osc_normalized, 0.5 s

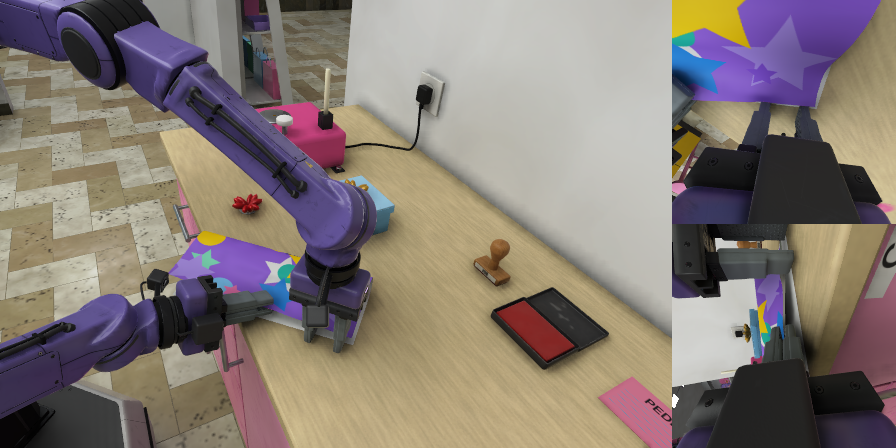R 548 153 19, 65 73 -23, 0 -31 -95, 5. L 656 133 14, 0 -3 -100, 100 -5 0, 34. Camera 759 -252 517, -20 77 -60, 95 30 7

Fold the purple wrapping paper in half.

[0.000, 0.000, 0.000, 0.000, 0.000, 0.000, 0.99, 0.001, -0.019, 0.014, 0.000, 0.000, 0.000, 0.28]
